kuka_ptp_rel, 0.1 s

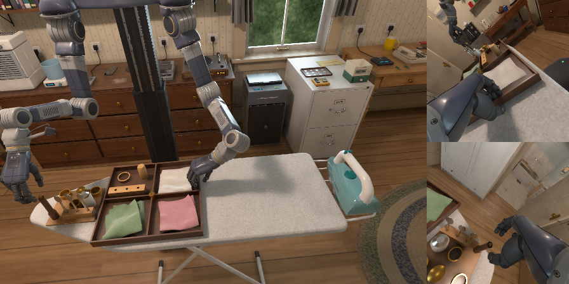R joints 11 22 6 91 8 -77 -16, 545 -291 1032, 0 0 -100, 100 -1 0, 47, tips 15 16 124, 23 78 125, 6 79 125, -10 40 66, -21 39 60. L joints 41 28 -32 57 58 -95 -107, 446 233 906, 0 -14 -99, 1 99 -14, 20, tips 15 -29 125, 21 -64 126, 4 -64 125, -13 -65 121, -28 -67 109. Torso joints 772. Base. Camera 1123 263 1649, -77 3 -64, 8 100 -5

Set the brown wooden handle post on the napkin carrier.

R: PTP_REL {A1 0.07, A2 -0.20, A3 0.04, A4 -0.25, A5 0.09, A6 0.43, A7 -0.17}
R: GRIP(47.6)
L: GRIP(15.1)
L: SET_thumb({thumb_x -0.1, thumb_y -5.3, thumb_z -0.1})
L: SET_index({index_x 0.0, index_y 4.9, index_z 0.0})
L: SET_middle({middle_x 0.0, middle_y 4.2, middle_z -0.1})
L: SET_ring({ring_x 0.0, ring_y 3.9, ring_z 0.0})
L: SET_little({little_x 0.0, little_y 4.8, little_z 0.0})
